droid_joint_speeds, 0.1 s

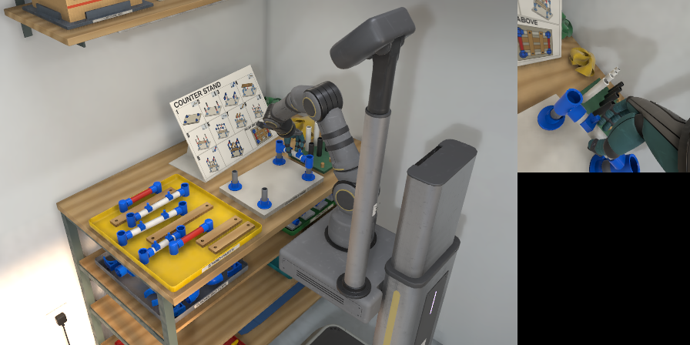R joints -3 24 -20 107 -40 49 102, 446 -205 95, -3 -2 -100, -2 -100 2, 25, tips 13 21 105, 18 59 105, 4 58 106. Torso joints 505. Base. Camera -548 1044 1097, 56 -60 -57, -73 -68 0

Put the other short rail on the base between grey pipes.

[0.01, -0.52, 0.11, -0.04, 0.08, 0.24, -0.77, 0.64, 0.000, 0.000, 0.000, 0.000, 0.000, 0.000, 0.000, 0.000, 0.000, 0.000, 0.000, 0.000, 0.00]
